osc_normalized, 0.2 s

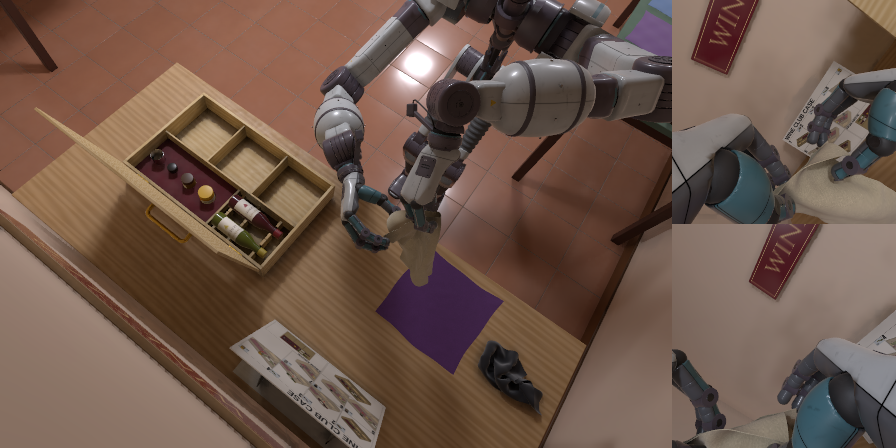R 898 99 1284, 2 100 0, 100 -2 0, 49, tips 21 23 153, 30 92 155, 6 93 154. L 853 154 1353, 1 47 -88, -100 2 0, 0, tips 22 -50 152, 30 -69 154, 6 -68 153. Base. Camera 1327 168 2197, -37 -18 -91, -59 81 8

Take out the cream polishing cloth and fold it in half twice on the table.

[-0.015, 0.008, 0.001, 0.000, 0.000, 0.000, 0.38, 0.000, -0.004, 0.000, 0.000, -0.006, 0.000, 0.000, -0.013, 0.000, 0.000, -0.001, 0.005, -0.014, 0.000, 0.000, 1.00, 0.000, 0.000, 0.000, 0.000, 0.000, 0.000, 0.000, 0.000, 0.000, 0.000, 0.000, 0.000]
